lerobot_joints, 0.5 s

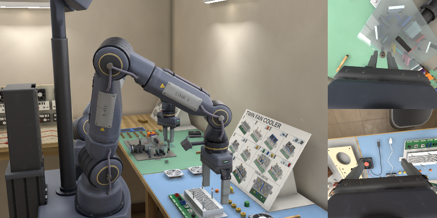R joints -14 6 -35 108 -18 61 -13, 360 -369 161, 0 0 -100, 0 100 0, 110. L joints 15 35 -17 80 -9 56 14, 490 442 64, 0 0 -100, -60 80 0, 27. Torso joints 470. Base. Camera -62 -1230 605, 29 93 -21, 95 -30 0
{"right_j1.pos": -13.6, "right_j2.pos": 5.8, "right_j3.pos": -34.6, "right_j4.pos": 108.5, "right_j5.pos": -17.8, "right_j6.pos": 60.6, "right_j7.pos": -12.7, "right_grip.pos": 100, "left_j1.pos": 14.6, "left_j2.pos": 35.3, "left_j3.pos": -16.8, "left_j4.pos": 80.5, "left_j5.pos": -9.5, "left_j6.pos": 56.3, "left_j7.pos": 13.6, "left_grip.pos": 24, "t1.pos": 469.8, "forward.pos": 0.0, "left.pos": 0.0, "turn_left.pos": 0.0}

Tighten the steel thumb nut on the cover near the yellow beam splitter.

{"right_j1.pos": -13.6, "right_j2.pos": 5.9, "right_j3.pos": -34.6, "right_j4.pos": 108.4, "right_j5.pos": -17.7, "right_j6.pos": 60.7, "right_j7.pos": -12.8, "right_grip.pos": 100, "left_j1.pos": 5.2, "left_j2.pos": 37.8, "left_j3.pos": -32.1, "left_j4.pos": 80.7, "left_j5.pos": 2.4, "left_j6.pos": 55.6, "left_j7.pos": 71.6, "left_grip.pos": 24, "t1.pos": 469.8, "forward.pos": 0.0, "left.pos": -0.2, "turn_left.pos": 0.0}
